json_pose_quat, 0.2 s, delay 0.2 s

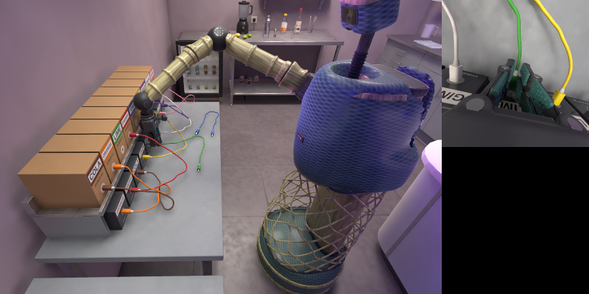R 849 -240 913, -9 1 -100, 14 99 0, 15. Base. Camera 673 779 1637, -12 -78 -61, -99 15 1
{"arm": {"position": [0.849, -0.240, 0.913], "rotation": [0.047, -0.068, -0.997, -0.003], "gripper": 0.015}, "base": [0.000, 0.000, 0.000]}

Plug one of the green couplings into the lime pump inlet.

{"arm": {"position": [0.858, -0.241, 0.913], "rotation": [0.044, -0.069, -0.997, -0.002], "gripper": 0.000}, "base": [0.000, 0.000, -0.001]}
